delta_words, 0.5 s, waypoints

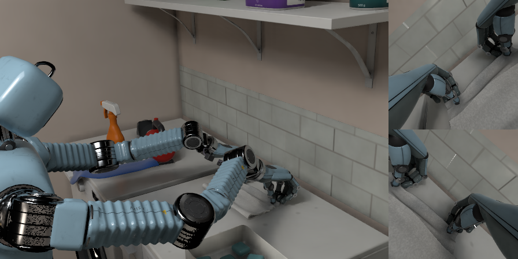R 211 677 1220, 1 100 1, 79 -1 62, 0, tips 16 77 127, 25 93 128, 7 95 128, -11 91 122, -27 93 106. L 119 679 1363, 1 100 0, -91 0 -41, 1, tips 16 -76 126, 25 -93 127, 7 -94 127, -11 -90 122, -27 -93 106. Camera 695, -2 34 94, 100 6 0

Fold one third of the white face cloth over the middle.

R left 2 up 15 near 2 tipnear 1 close 1t501509497i499496499m500497499r500500500l500500500 L left 1 up 15 cw 1 close 1t500494498i499503499m500501500r500500500l500500500
